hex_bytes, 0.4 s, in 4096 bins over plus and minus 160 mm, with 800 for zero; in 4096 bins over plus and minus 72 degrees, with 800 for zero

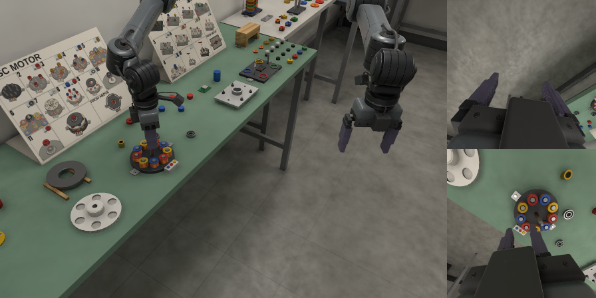R -191 675 819, 0 100 0, -30 0 96, 36. L 354 560 674, 0 100 0, -100 0 0, 94. Base. Camera 788, 2 65 76, 100 -3 0

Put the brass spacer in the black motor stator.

86D8A78078027FD779964800800800800800800000800800800
